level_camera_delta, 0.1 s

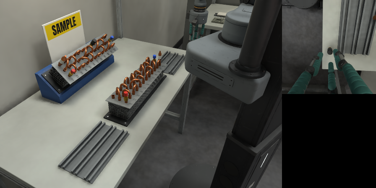R 324 571 1275, 0 100 -2, -95 -1 -31, 37. Base. Camera 678, 0 60 80, 100 0 0

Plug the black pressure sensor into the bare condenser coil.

R499515500502500500500 B500500500
